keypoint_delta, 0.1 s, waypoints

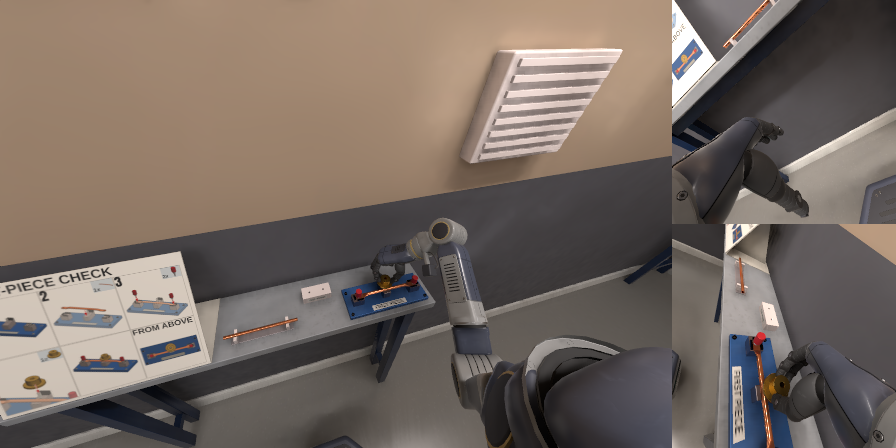R 152 572 419, -4 100 -3, -94 -2 35, 22, tips 14 27 124, 24 65 125, 6 63 125, -10 42 56, -22 41 51. L -203 829 3, -6 97 23, 33 23 -92, 96, tips 15 12 123, 21 -106 124, 4 -106 125, -13 -107 122, -28 -104 102. Base. Head -15 40. Camera 1526, 0 64 76, 100 0 0

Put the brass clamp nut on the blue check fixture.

R500500499483500503514501501t502518495i498491498m500492497r500500500l500500500 L500500499500500501501499501 B500501500 E499500
